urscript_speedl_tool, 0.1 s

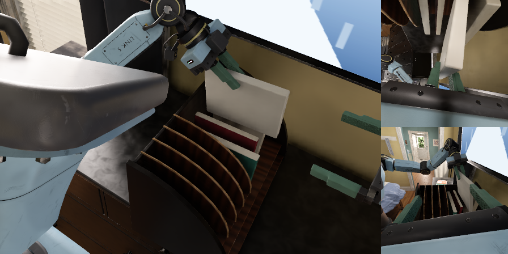R 271 407 376, -79 12 60, 56 -27 78, 110. L 136 455 597, 74 64 -22, 46 -24 85, 20. Camera 1812, 6 71 70, 100 -8 0

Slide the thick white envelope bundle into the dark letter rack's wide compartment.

speedl(in_tool([0.000, 0.000, 0.000, 0.00, 0.00, 0.00]), a=5) # right
rq_move(0) # right
speedl(in_tool([0.111, -0.005, 0.088, 0.14, -0.09, -0.11]), a=5) # left
rq_move(255) # left
